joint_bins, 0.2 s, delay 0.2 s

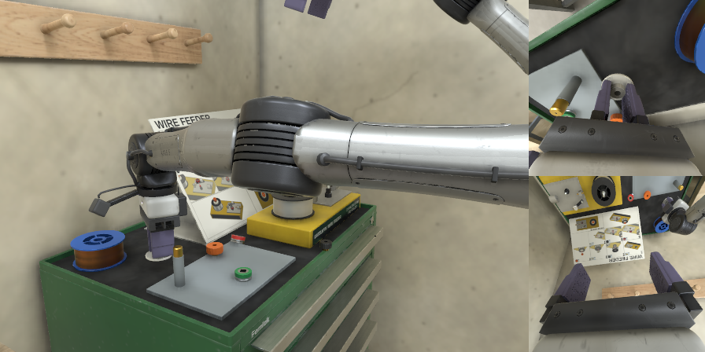R joints 135 20 -99 72 -68 97 -129, 554 -99 484, 34 0 -94, 0 100 -1, 94. L joints 92 10 -109 37 106 -80 -99, 718 162 54, 0 0 -100, 82 -57 0, 21. Torso joints 374. Base. Camera 208 663 351, 49 -84 -23, -86 -50 -1

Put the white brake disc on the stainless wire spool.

128 128 128 129 128 128 129 255 135 121 128 143 129 128 183 32 129 128 128 128
